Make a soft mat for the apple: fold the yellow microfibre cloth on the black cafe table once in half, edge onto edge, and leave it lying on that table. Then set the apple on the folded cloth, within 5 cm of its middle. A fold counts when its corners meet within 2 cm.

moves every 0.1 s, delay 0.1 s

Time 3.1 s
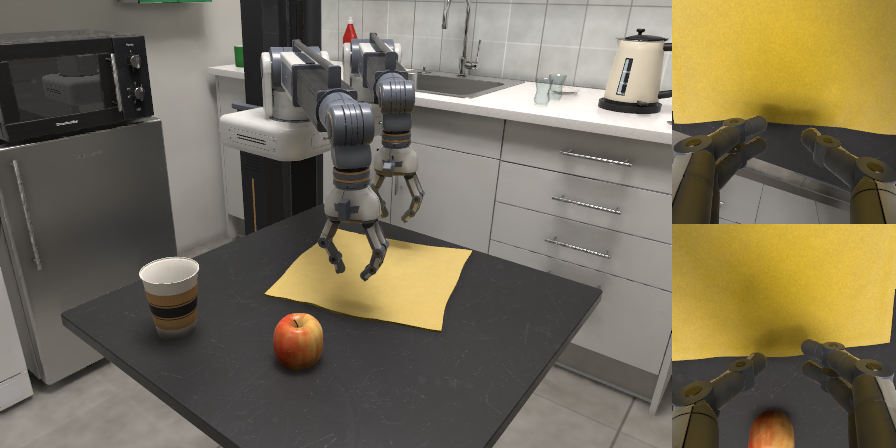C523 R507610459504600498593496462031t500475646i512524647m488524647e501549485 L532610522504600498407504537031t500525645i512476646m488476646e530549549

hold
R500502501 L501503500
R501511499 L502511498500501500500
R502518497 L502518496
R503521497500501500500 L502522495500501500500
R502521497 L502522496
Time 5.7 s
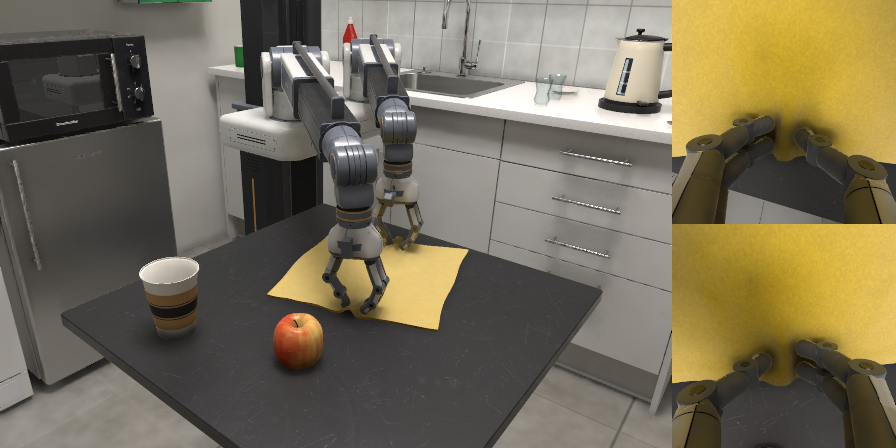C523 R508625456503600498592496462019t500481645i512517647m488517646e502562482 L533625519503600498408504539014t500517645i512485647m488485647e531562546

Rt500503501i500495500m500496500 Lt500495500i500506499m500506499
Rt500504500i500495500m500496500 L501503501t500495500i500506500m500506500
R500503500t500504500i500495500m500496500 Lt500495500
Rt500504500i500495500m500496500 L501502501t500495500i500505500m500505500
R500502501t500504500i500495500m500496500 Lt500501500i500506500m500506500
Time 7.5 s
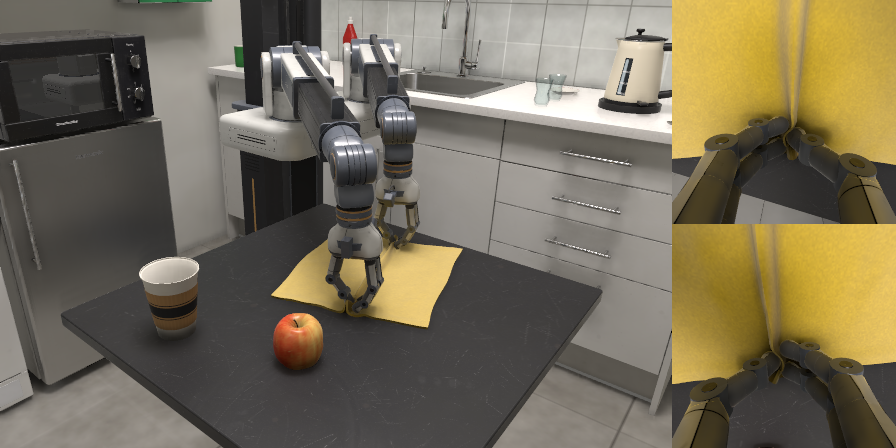C523 R508625456504600498592496462000t500488645i512504646m488504646e502562483 L534625519504600498408504539000t500511645i512496646m488496646e531562546

R508484498499502500500 L511484498499501500500
R516466496497502500500 L521466495497502500500
R520455496496502500500 L526456494496502500500
R520454496496503500500 L525455494496502500500
R520454495495503500500 L525455493497502500500
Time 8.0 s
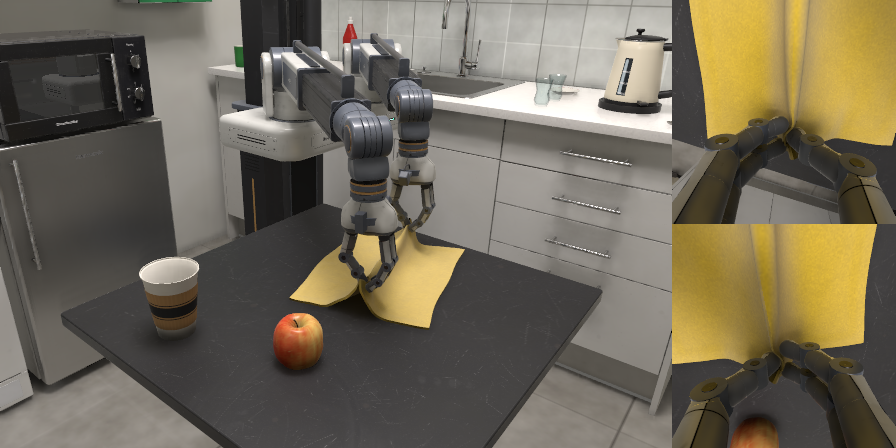C523 R515609454503600493591494458000t500488645i512504646m488504646e509548483 L543609516503600493409506542000t500511645i512496646m488496646e539548546

R520455496495502500500 L525455493497502500500
R519455496496502501500 L525455493496502500500
R518456497496502500500 L523457495496502500500
R508463502496502499500 L513463500497502500500
R494473508497502498500 L500473506498502499500
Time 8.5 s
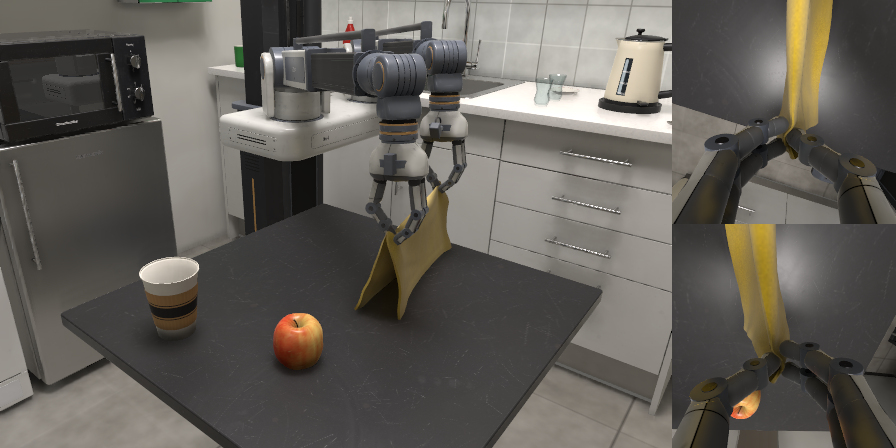C523 R524589452503599486589491455000t500488645i512504646m488504646e516533484 L555588513503599487411508544000t500511645i512496646m488496646e549533545

R479492514498501496500 L483492513500501499500
R468509518499500495500 L469509518
R462517521500500496500 L463517520502500500500
R461518521500500496500 L462519521503500500500
R462521520500500495500 L463521520
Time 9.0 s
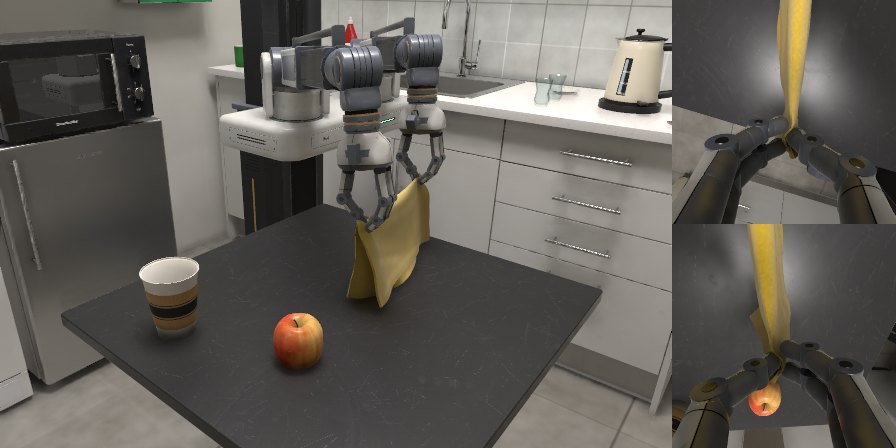C523 R509591461510598483588483455000t500488645i512504646m488504646e499534496 L540591521503599489411508546000t500511645i512496646m488496646e537533553

R463523520500500494500 L464523520502500500500
R464527519499500494500 L465527520
R465530519499499493500 L466530519501500500500
R465532519499499492500 L466532519501500500500
R465532518498500492500 L466532519501500500500
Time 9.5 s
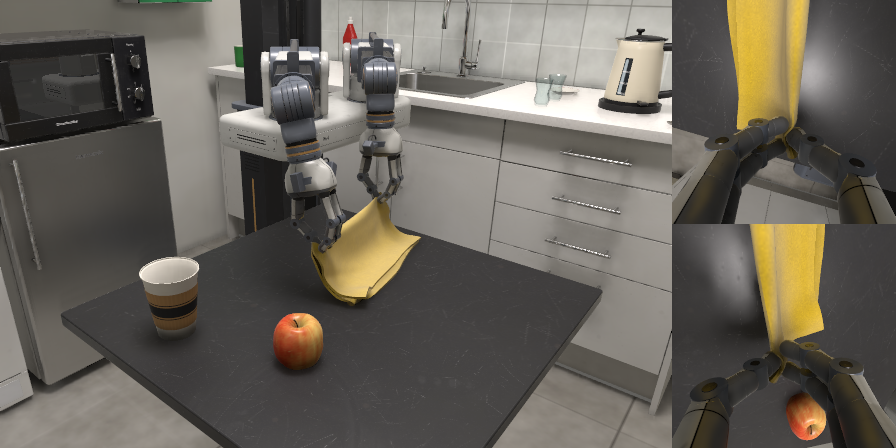C523 R491605470521596483585473456000t500489645i512504646m488504646e481545505 L523604530504600491411508546000t500511645i512496646m488496646e524543560

R466531518498500492500 L467531519501500500500
R467528518499499492500 L468529518501500500500
R470522516499499493500 L472523516501500500500
R476516513499500494500 L477516513
R487508508 L487507508500500500500
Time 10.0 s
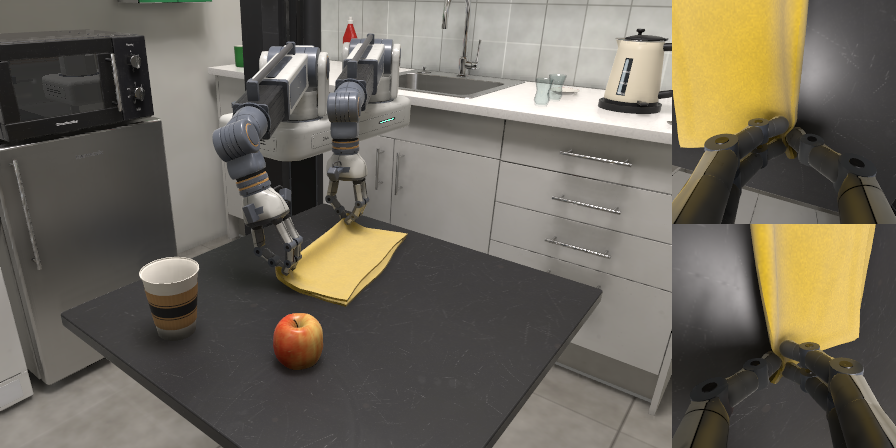C523 R475620479535591480581460457000t500489645i512504646m488504646e459560515 L506620539505600493411507546000t500511645i512496646m488496646e509557567

R495502503500500499500 L496501504
hold
hold
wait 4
R501499500 L500499501
hold
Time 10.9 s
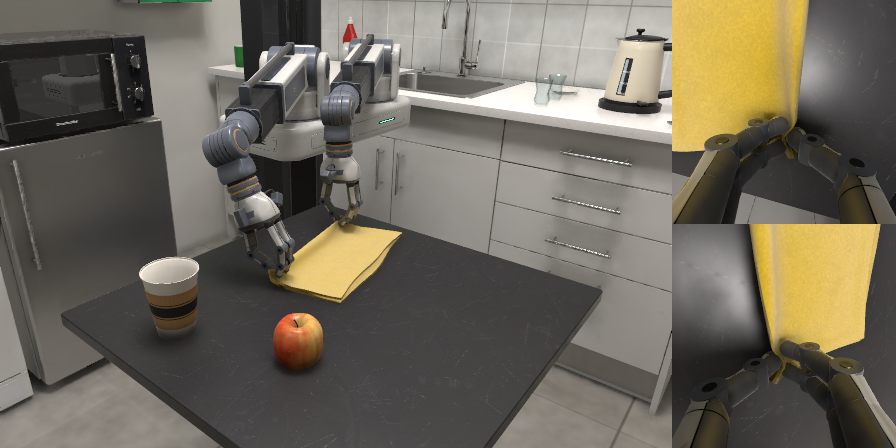C523 R473622480537591480580458457000t500489645i512504646m488504646e455563516 L504621540505600493411507546000t500511645i512496646m488496646e506559569

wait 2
Rt500518491i500486493m500487493 Lt500481490i500513493m500513493
Rt500500498i500505499m500505499 Lt500499497i500494499m500495499
Rt500480501i500522501m500522501 Lt500520501i500478501m500478501
Rt500472501i500527501m500528501 Lt500524501i500473501m500472501
Rt500472501i500525501m500526501 Lt500529501i500475501m500473501
R500498501t500486500i500519499m500518499 Lt500516499i500481499m500481499
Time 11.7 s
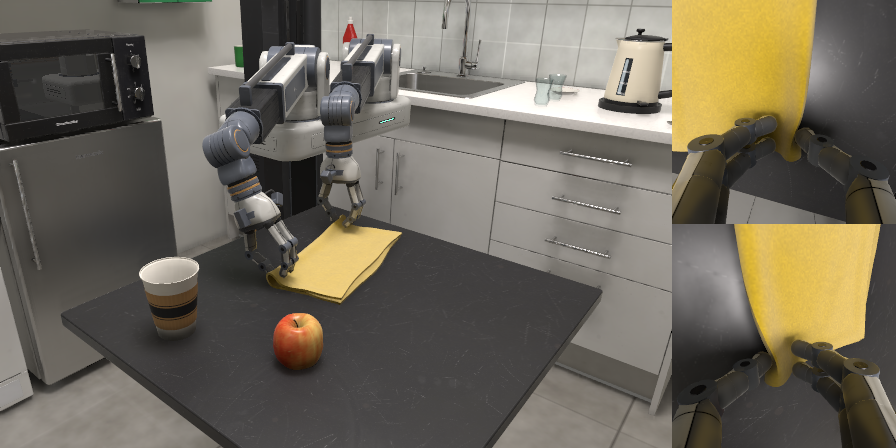C523 R473622480537591480580458457028t500474646i512520647m488520647e455563516 L504621540505600493411507546027t500524646i512480647m488480647e506559569

Lt500507499i500489499m500491499
Ri500506499
Ri500502500 Li500498500
hold
R497494502 L497494502
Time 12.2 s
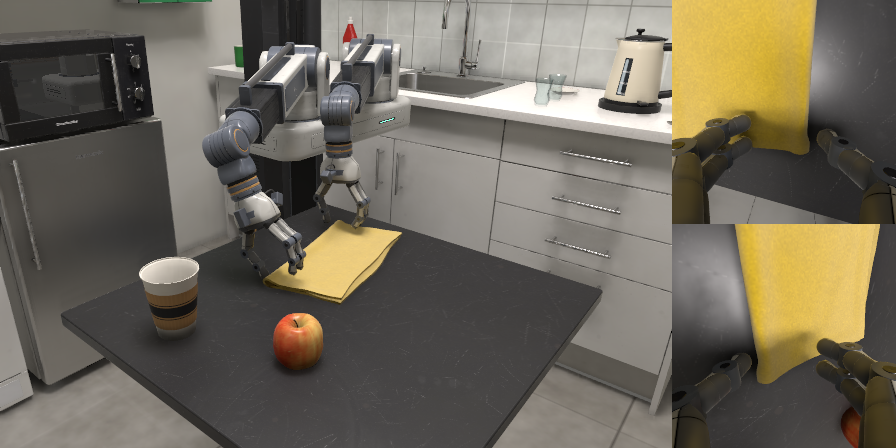C523 R473622480537591480580458457060t500461646i512538647m488538646e455563516 L504621540505600493411507546061t500540645i512462646m488462646e506559569

R491486506 L491485506
R487473507 L488473507
R489460506 L489460506
R494458500501504499500t500492500i500508500m500508500 L496458504
R499466492502510497500t500483500i500517500m500517500 L503465502500499500500
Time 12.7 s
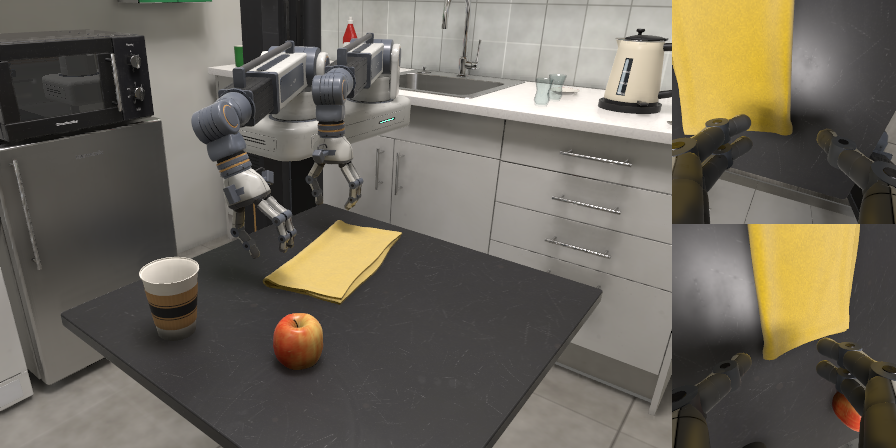C523 R468607482537591480579458455063t500459646i512539647m488539646e451551518 L499606543505600493411507546061t500540645i512462646m488462646e502546571

R502479483504517494500t500482500i500519500m500519500 L510476499501497500500
R505489478506523492500 L515486498501496500500
R506494474506527492500 L518491497500496500500
R507496473506528491500 L520493498500496500500
R508497474506527490500t500499500 L519493499500497500500
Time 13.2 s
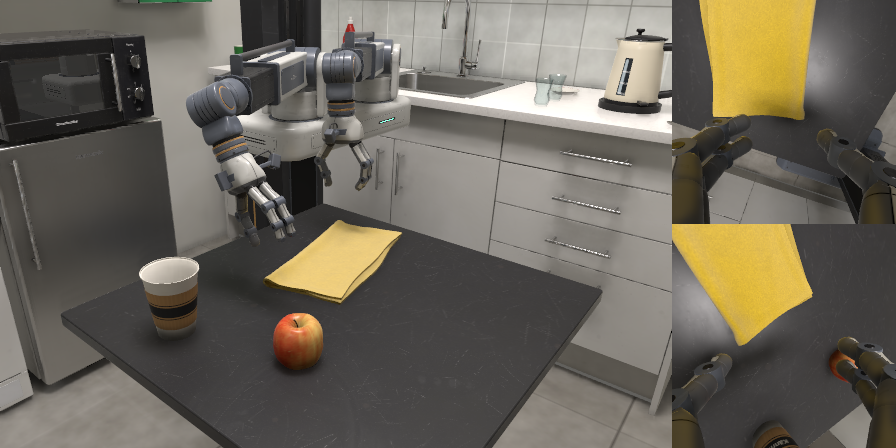C523 R469601471539588473552455427098t500442646i512558647m488558646e452547513 L506599541505600494409507541061t500540645i512462646m488462646e507540570

R508497474507527490500 L519494499500497500500
R508496473507527489500 L519494498500496500500
R508496473506527489500 L520493498500496500500
R508496474506526489500 L519493499499496500500
R508496475507526488500 L519493500499496499500
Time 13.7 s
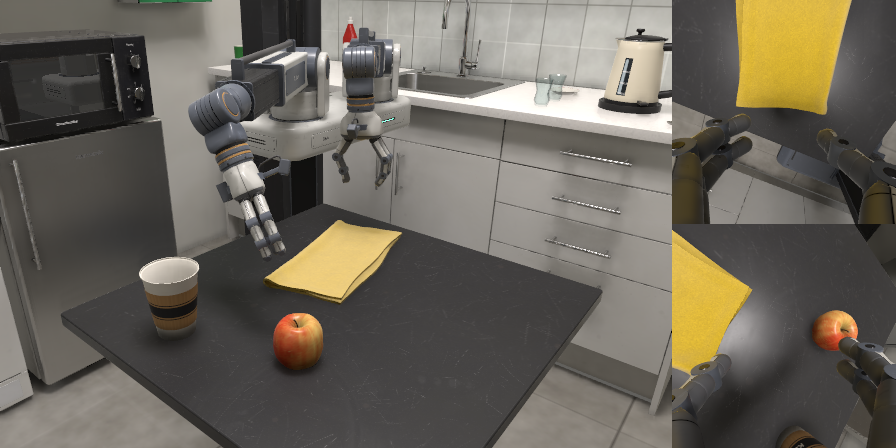C523 R474600456540584465501461408100t500441646i512558647m488558646e454548503 L516596540505600494406507534061t500540645i512462646m488462646e515538569

R508496475507526487500 L519494500500497499500
R508496474507526486500 L519494500500497500500
R508496474507525486500 L519493501500496500500
R509495475507525486500 L519493501500496500500
R509495476507525485500 L519493501500496500500
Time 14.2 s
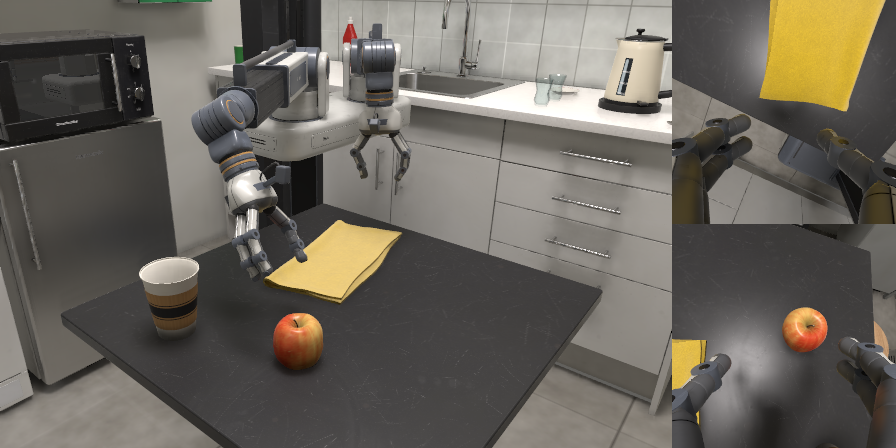C523 R478599441542580457450480416100t500441646i512558647m488558646e457549493 L526593540506600494404507528061t500540645i512462646m488462646e523535569

R509496476507525485500 L519493501500496500500
R509502473505519488500 L515495501
R510511469503510493500 L508497501
R508513474501504498500
R504506488 L501498501500499500500
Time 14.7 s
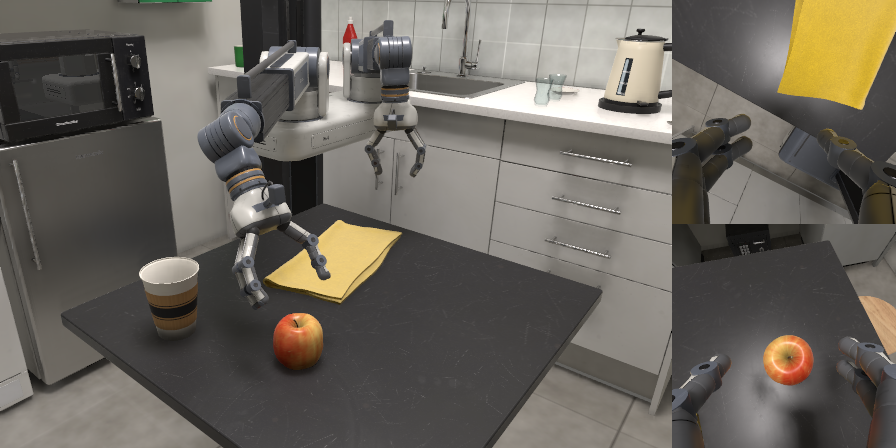C523 R483602424542576451424501436100t500441646i512558647m488558646e461554479 L534591540506600494403507524061t500540645i512462646m488462646e530534568

hold
hold
hold
hold
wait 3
R501512500
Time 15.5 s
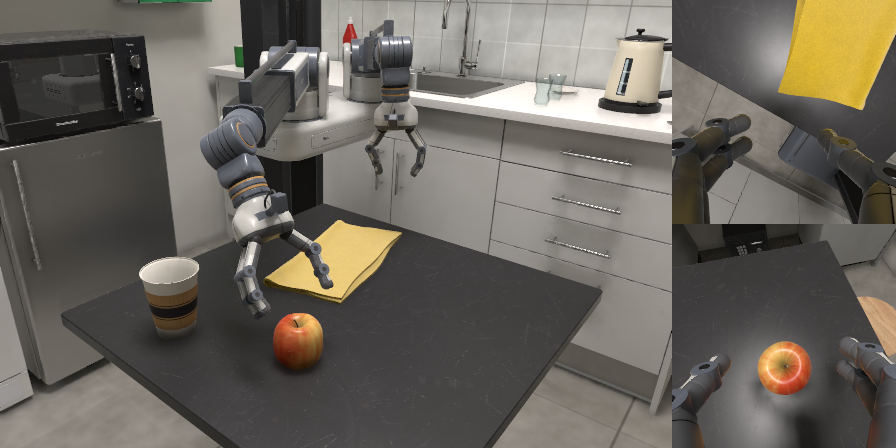C523 R483602424541576450423500436100t500441646i512558647m488558646e461555479 L534591540506600495403507523061t500540645i512462646m488462646e530533568

R503525499500500499500
R504528498
R502525499
R501524500
R501522501
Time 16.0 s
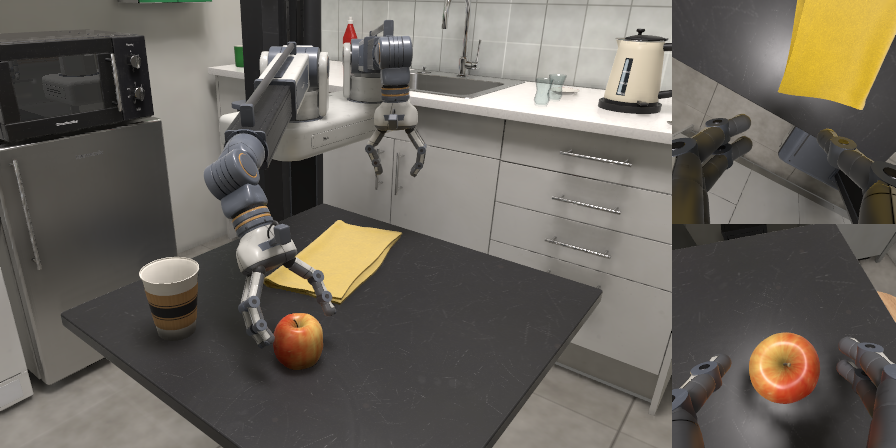C523 R484615423542576451423501436100t500441646i512558647m488558646e462564478 L534591540506600495403507523061t500540645i512462646m488462646e530533568

R501513501
R500503501
R500499501
Rt500505500i500496500m500495500
Rt500512500i500488500m500488500
Rm500487500
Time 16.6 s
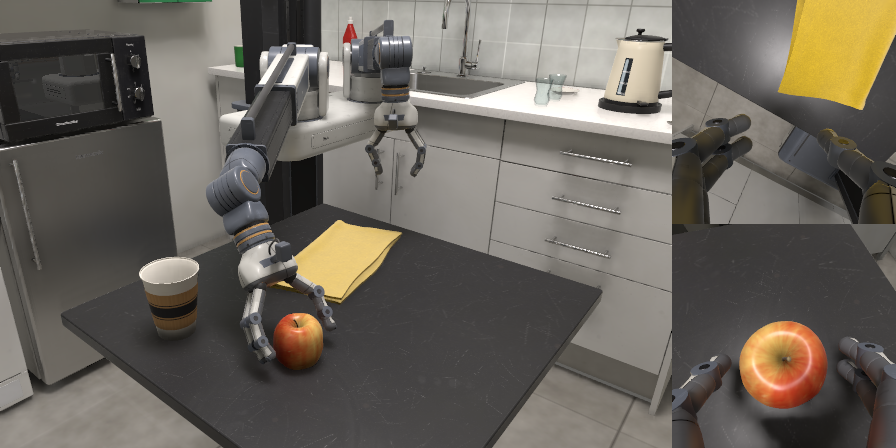C523 R485621423542576450423501436095t500443646i512556647m488556646e462570478 L534591540506600495403507523061t500540645i512462646m488462646e530533568

Rt500508500i500488500m500488500
Rt500504500i500488500m500488500
Rt500503500i500488500m500488500
Rt500505500i500490500m500500501
Rt500499500i500499500m500499500
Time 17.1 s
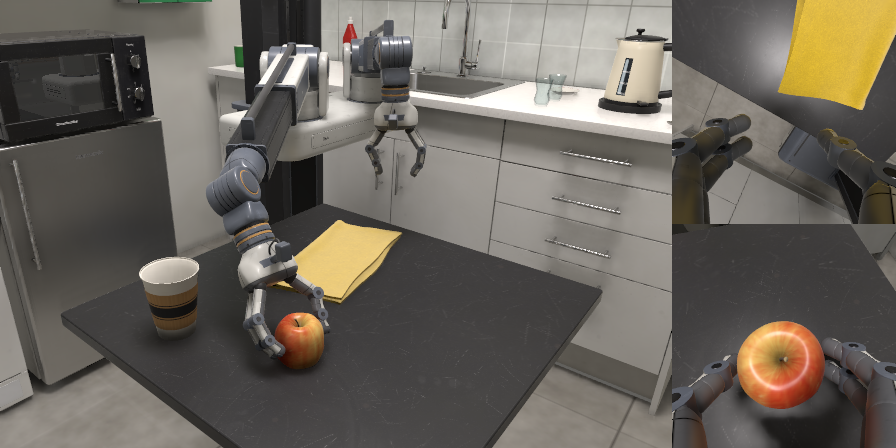C523 R485620423542576450423501436069t500453646i512539647m488539647e462570478 L534591540506600495403507523061t500540645i512462646m488462646e530533568

Rt500506499i500496499m500495499
Rt500513499i500491498m500488498
Rt500515498i500488498m500488498
Rt500518498i500486498m500485498
Rt500518498i500486498m500485498
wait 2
R498480504
